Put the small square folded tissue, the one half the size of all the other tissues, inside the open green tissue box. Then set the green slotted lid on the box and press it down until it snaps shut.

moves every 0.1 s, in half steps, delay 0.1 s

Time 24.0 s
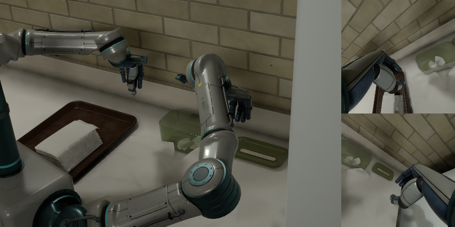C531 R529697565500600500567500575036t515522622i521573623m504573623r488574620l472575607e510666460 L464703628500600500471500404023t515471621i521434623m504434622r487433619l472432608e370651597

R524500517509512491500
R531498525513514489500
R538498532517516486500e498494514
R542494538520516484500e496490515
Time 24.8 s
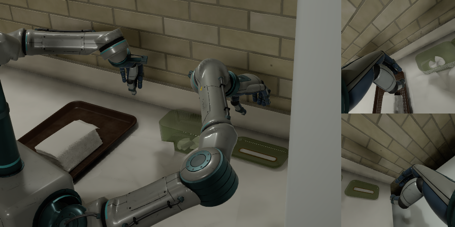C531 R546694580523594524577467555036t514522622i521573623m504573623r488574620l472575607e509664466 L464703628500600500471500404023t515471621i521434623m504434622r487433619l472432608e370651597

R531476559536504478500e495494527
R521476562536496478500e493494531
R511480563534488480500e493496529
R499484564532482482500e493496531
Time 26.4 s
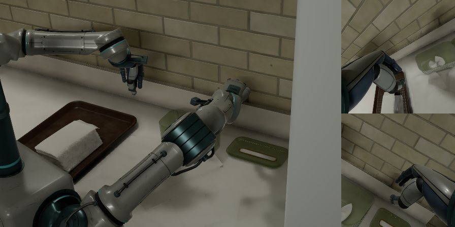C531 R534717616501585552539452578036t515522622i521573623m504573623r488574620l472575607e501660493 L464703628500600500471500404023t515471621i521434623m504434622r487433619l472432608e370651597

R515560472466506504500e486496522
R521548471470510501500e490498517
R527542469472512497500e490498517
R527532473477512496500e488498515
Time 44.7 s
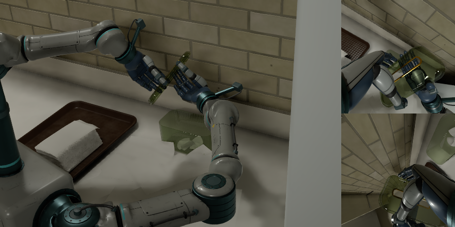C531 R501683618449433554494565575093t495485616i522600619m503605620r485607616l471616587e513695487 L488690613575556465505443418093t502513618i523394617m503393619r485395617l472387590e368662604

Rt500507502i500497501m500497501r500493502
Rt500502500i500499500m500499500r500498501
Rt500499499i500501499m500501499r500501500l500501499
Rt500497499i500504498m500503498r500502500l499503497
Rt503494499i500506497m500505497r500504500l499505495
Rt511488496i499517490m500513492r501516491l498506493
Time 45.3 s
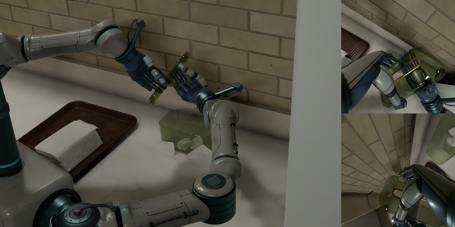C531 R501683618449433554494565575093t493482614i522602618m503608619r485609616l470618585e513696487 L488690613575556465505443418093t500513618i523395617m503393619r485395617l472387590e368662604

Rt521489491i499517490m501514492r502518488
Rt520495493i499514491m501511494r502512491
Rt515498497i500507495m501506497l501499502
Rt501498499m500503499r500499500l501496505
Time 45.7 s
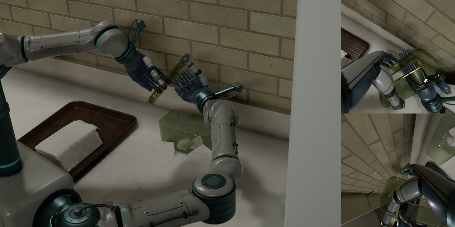C531 R501683618449433554493565575093t518473612i521620608m504622611r487626606l469622579e513696488 L488690612575556465504443418093t497513617i523396618m503394619r485394617l472387590e368662604

Ri500502499
R508506497t497497496r500499500
R515512492t498499499 L498498502
R529520487 L491494509502504502500
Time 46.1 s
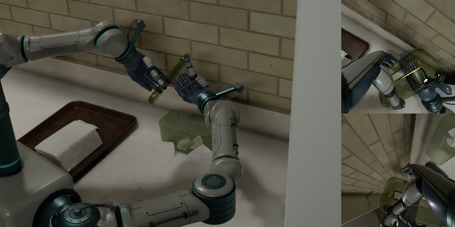C531 R502683618449433554494565575093t516470610i521623606m504624610r487625606l470619584e513696487 L488690612575556465504443418093t496513617i523396618m503394619r485394617l472387590e368662604

R536526484502500498500 L483490514507508505500
R527518487504500485500 L490496515516516514500
R515504492511502469500 L504506514525526521500
R517496490520504445500 L513514513531532527500
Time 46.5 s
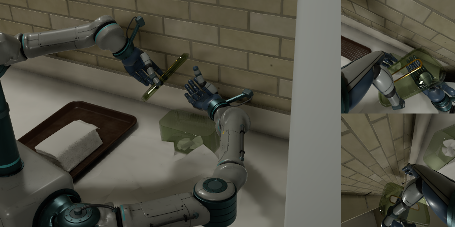C531 R508687615444436552499564577093t515470610i521623606m504624610r487625606l470618584e513697486 L486690615567565463500451413093t496513617i523396618m503394619r485394617l472387590e368661603

R522496483528504426500 L515520512533534528500
R530496477533500414500 L517522512533534528500
R533498470534498410500 L517524512533534528500
R534500466533496414500 L518526514533534528500
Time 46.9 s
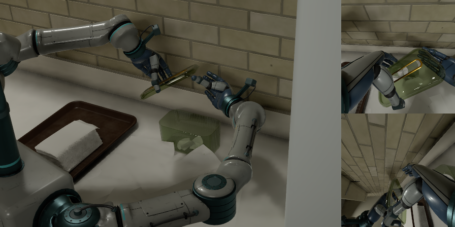C531 R513688610416467542530536588093t515470610i521623606m504624610r487625606l470618584e513696487 L488695618541585468484472405093t496513617i523396618m503394619r485394617l472387590e377657601

R536502464529494420500 L520534518533534526500
R538506462528490426500 L527554529531532525500
R538508460525488433500 L537572540529528523500
R540512459521488439500e499496508 L541582546527526521500
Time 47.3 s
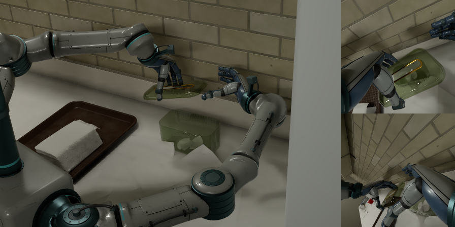C531 R520691602407513535535495594093t515470610i521623606m504624610r487625606l470618584e512693488 L493705624516597483464490407093t496513617i523396618m503394619r485394617l472387590e388656598

R542514457520486443500e495498509 L541584546524524519500
R539520455515484450500 L532576539518518514500
R539518453511484456500 L523570528513512509500
R537520456508486465500 L512558515508506503500
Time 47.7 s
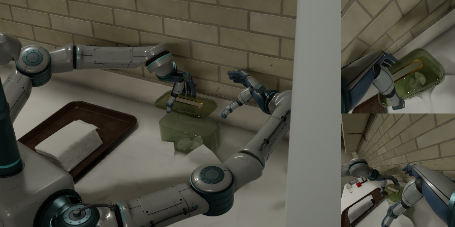C531 R530696592416546529517471594093t515470610i521623606m504624610r487625606l470618584e512692490 L500722634501600498450498413093t496513617i523396618m503394619r485394617l472387590e401664597

R534520460505488473500 L503548506
R525516471502492482500 L500526500
R516510480501496490500 L500508500
R507504489500496496500
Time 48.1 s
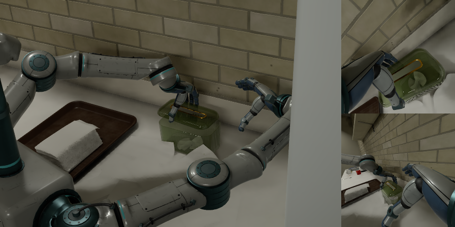C531 R537700584424559525505466594093t515470610i521623606m504624610r487625606l470618584e510690493 L501731635500600500449500414093t496513617i523396618m503394619r485394617l472387590e403669597

L500498500500500500500
hold
L500500500
L500502500
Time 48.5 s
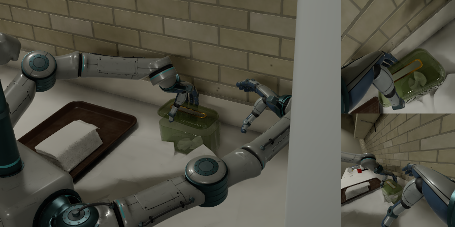C531 R537700583424560524503466594093t515470610i521623606m504624610r487625606l470618584e509690495 L501731635500600500449500414093t496513617i523396618m503394619r485394617l472387590e404669597

L502516500498496498500
L502532502498492496500
L502532502498492496500
L502522500498496496500
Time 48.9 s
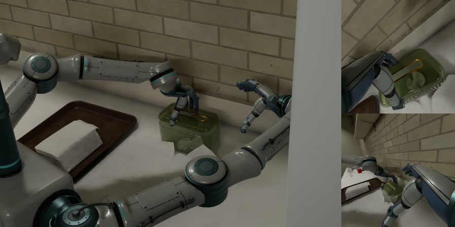C531 R537700583424560524503466594093t515470610i521623606m504624610r487625606l470618584e509690495 L501735635501600499452500412093t496513617i523396618m503394619r485394617l472387590e404670598

L500512500
L500510500
L500510500
L500512500
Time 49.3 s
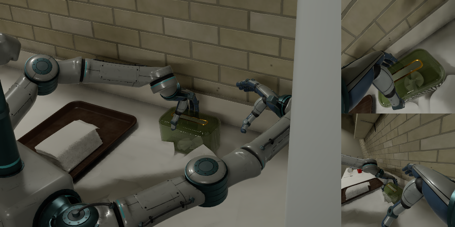C531 R537700583424560524503466594093t515470610i521623606m504624610r487625606l470618584e509690495 L502738635503600498453500412093t496513617i523396618m503394619r485394617l472387590e404672598

L500514500
L500518500
L500520500
L500524500
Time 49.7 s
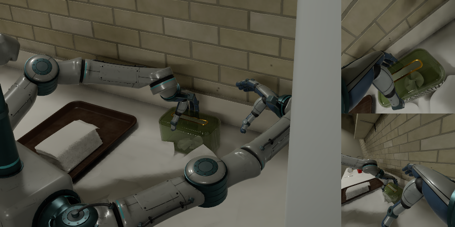C531 R537700583424560524503466594093t515470610i521623606m504624610r487625606l470618584e509690495 L502738635503600499453501412093t495513616i523396618m503394619r485394616l472387590e405672598

hold
hold
hold
hold
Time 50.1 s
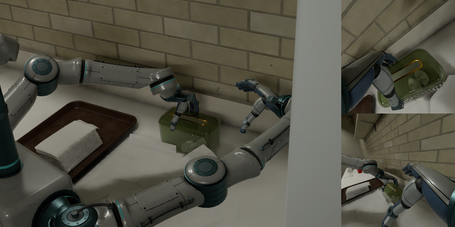C531 R537700583424560524503466594093t515470610i521623606m504624610r487625606l470618584e509690495 L502738635503600500453501412093t494513616i523396618m503394619r485394616l472387590e405672598

hold
hold
Lt501491502
hold
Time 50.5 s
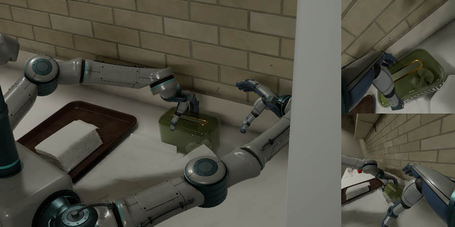C531 R537700583424560524503466594093t515470610i521623606m504624610r487625606l470618584e509690495 L502738635503600500453501412093t494513616i523396618m503394619r485394616l472387590e405672598

hold
hold
hold
hold
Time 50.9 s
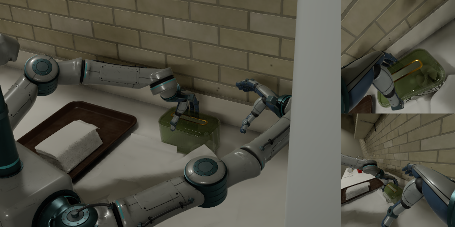C531 R537700583424560524503466594093t515470610i521623606m504624610r487625606l470618584e509690495 L502738635503600500453501412093t494514616i523396618m503394619r485394616l472387590e405672598

hold
hold
hold
hold
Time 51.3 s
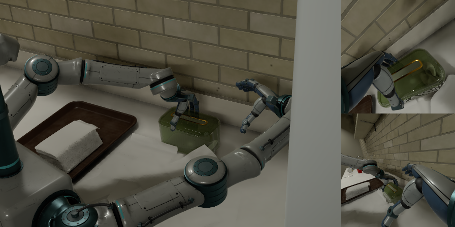C531 R537700583424560524503466594093t515470610i521623606m504624610r487625606l470618584e509690495 L502738635503600500453501412093t494514616i523396618m503394619r485394616l472387590e405672598

hold
hold
hold
hold
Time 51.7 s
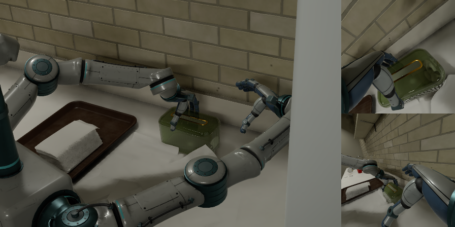C531 R537700583424560524503466594093t515470610i521623606m504624610r487625606l470618584e509690495 L502738635503600500453501412093t494514616i523396618m503394619r485394616l472387590e405672598

hold
hold
hold
hold
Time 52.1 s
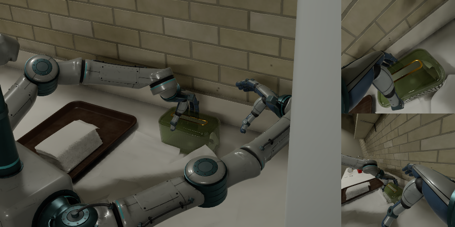C531 R537700583424560524503466594093t515470610i521623606m504624610r487625606l470618584e509690495 L502738635503600500453501412093t494514616i523396618m503394619r485394616l472387590e405672598

hold
hold
hold
hold
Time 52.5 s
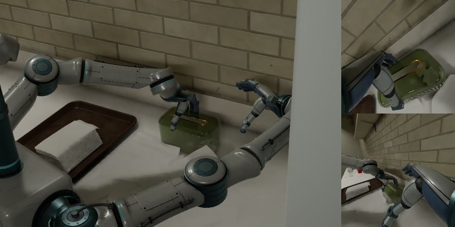C531 R537700583424560524503466594093t515470610i521623606m504624610r487625606l470618584e509690495 L502738635503600500453501412093t494514616i523396618m503394619r485394616l472387590e405672598

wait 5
L500516500
L500510500
L500506500
L498500500
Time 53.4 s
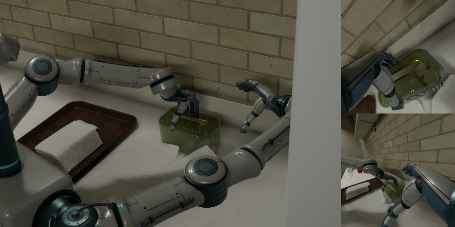C531 R537700583424560524503466594093t515470610i521623606m504624610r487625606l470618584e509690495 L502738635503600500453501412093t495514616i523396618m503394619r485394616l472387590e405672598

L498496500
L500492500
L500490500
hold
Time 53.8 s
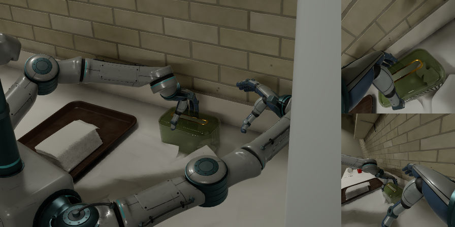C531 R537700583424560524503466594093t515470610i521623606m504624610r487625606l470618584e509690495 L502737635503600498453500412093t496513617i523396618m503394619r485394617l472387590e404672598

hold
hold
L500490500
L500480500
